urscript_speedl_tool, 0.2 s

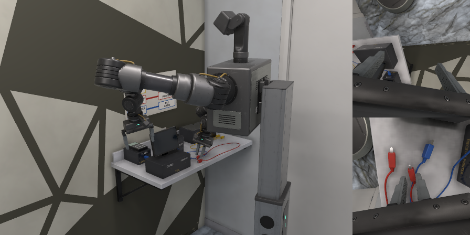R 118 752 1871, -23 97 11, -86 -26 44, 20. L -178 518 1445, 7 97 23, -91 15 -38, 110. Base. Camera 784, -1 27 96, 100 3 0

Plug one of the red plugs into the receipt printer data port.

speedl(in_tool([0.000, -0.005, 0.020, 0.00, 0.00, 0.00]), a=5) # right
rq_move(209) # right
speedl(in_tool([0.000, 0.000, 0.000, 0.00, 0.00, 0.00]), a=5) # left
rq_move(0) # left
set_base([0.000, 0.000, 0.00])
